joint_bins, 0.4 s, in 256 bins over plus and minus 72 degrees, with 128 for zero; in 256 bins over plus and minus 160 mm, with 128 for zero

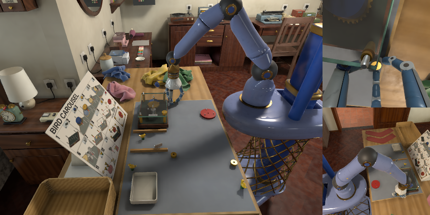R joints 10 31 -1 110 1 39 99, 487 -84 26, 0 0 -100, -34 -94 0, 33, tips 0 -24 146, 21 12 146, -22 12 146. Torso joints 515. Base. Camera 556 849 648, 0 -81 -58, -100 2 -3

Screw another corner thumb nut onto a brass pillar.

128 128 128 128 128 128 128 37 128 132 128 124 126 128 130 127 128 128 128 128 128
